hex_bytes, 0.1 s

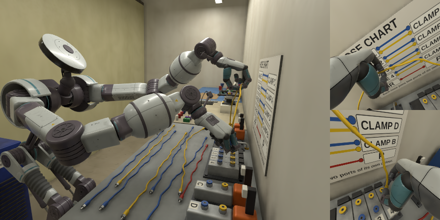R 246 321 730, 39 90 20, 44 1 -90, 0, tips 24 43 133, 27 70 135, 9 55 79. L 340 113 924, 24 97 -8, -92 25 31, 0, tips 23 -50 134, 28 -64 136, 9 -56 79. Base. Camera 433, 0 22 98, 100 -1 0

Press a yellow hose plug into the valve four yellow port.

81E83884780B7F8800FFF8008008008008008008008008007FD7C5832800800800FEC800800800800800800800800800800800800
